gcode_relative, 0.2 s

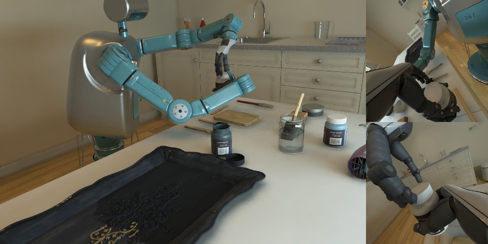R 549 -37 874, -67 65 -37, 70 72 0, 54, tips 15 11 126, 21 83 128, 4 78 126. L 561 -50 956, 0 0 -100, 50 87 0, 69, tips 15 -7 125, 21 -90 126, 4 -92 125. Camera 311 -1422 1220, 4 94 -34, 100 -7 -7

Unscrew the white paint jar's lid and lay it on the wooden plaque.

T1 G91 G1 X0.0 Y0.0 Z0.0 A0.0 B0.0 C0.0 S39.5
T2 G91 G1 X0.0 Y0.4 Z-12.0 A0.0 B0.0 C0.0 S65.1
